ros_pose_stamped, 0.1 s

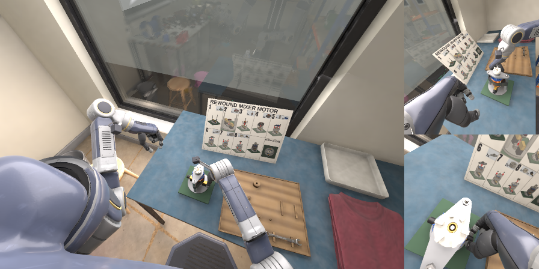R 382 93 52, -36 19 -91, 93 -5 -37, 2, tips 14 35 124, 16 58 125, 7 45 62, -10 43 56, -22 42 51. L 381 337 230, -22 -26 -94, -76 65 1, 13, tips 15 -27 125, 15 -66 126, 7 -43 74, -10 -41 66, -21 -39 60. Base. Camera 105 26 764, 60 22 -77, 34 -94 0
right_pose: {position: {x: 0.3820, y: 0.0934, z: 0.0523}, orientation: {x: -0.721, y: -0.661, z: 0.068, w: 0.196}}
right_gripper: {position: 0.0024}
right_thumb: {thumb_x: 0.0135, thumb_y: 0.0345, thumb_z: 0.1242}
right_index: {index_x: 0.0157, index_y: 0.0583, index_z: 0.1255}
right_middle: {middle_x: 0.0066, middle_y: 0.0454, middle_z: 0.0623}
right_ring: {ring_x: -0.0105, ring_y: 0.0429, ring_z: 0.0562}
right_little: {little_x: -0.0219, little_y: 0.0415, little_z: 0.0513}
left_pose: {position: {x: 0.3812, y: 0.3369, z: 0.2295}, orientation: {x: 0.415, y: -0.893, z: 0.070, w: 0.158}}
left_gripper: {position: 0.0127}
left_thumb: {thumb_x: 0.0149, thumb_y: -0.0270, thumb_z: 0.1245}
left_index: {index_x: 0.0150, index_y: -0.0662, index_z: 0.1257}
left_middle: {middle_x: 0.0066, middle_y: -0.0432, middle_z: 0.0736}
left_ring: {ring_x: -0.0097, ring_y: -0.0405, ring_z: 0.0661}
left_little: {little_x: -0.0213, little_y: -0.0392, little_z: 0.0601}
base: {forward: 0.0000, left: 0.0000, turn_left: 0.000}

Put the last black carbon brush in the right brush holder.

right_pose: {position: {x: 0.3817, y: 0.0981, z: 0.0528}, orientation: {x: -0.719, y: -0.663, z: 0.065, w: 0.197}}
right_gripper: {position: 0.0000}
right_thumb: {thumb_x: 0.0212, thumb_y: 0.0633, thumb_z: 0.1114}
right_index: {index_x: 0.0214, index_y: 0.0291, index_z: 0.1116}
right_middle: {middle_x: 0.0066, middle_y: 0.0455, middle_z: 0.0623}
right_ring: {ring_x: -0.0107, ring_y: 0.0432, ring_z: 0.0561}
right_little: {little_x: -0.0212, little_y: 0.0407, little_z: 0.0520}
left_pose: {position: {x: 0.3812, y: 0.3373, z: 0.2294}, orientation: {x: 0.415, y: -0.893, z: 0.070, w: 0.158}}
left_gripper: {position: 0.0128}
left_thumb: {thumb_x: 0.0150, thumb_y: -0.0268, thumb_z: 0.1245}
left_index: {index_x: 0.0155, index_y: -0.0662, index_z: 0.1257}
left_middle: {middle_x: 0.0065, middle_y: -0.0433, middle_z: 0.0738}
left_ring: {ring_x: -0.0097, ring_y: -0.0406, ring_z: 0.0660}
left_little: {little_x: -0.0212, little_y: -0.0392, little_z: 0.0602}
base: {forward: -0.0001, left: 0.0001, turn_left: 0.000}
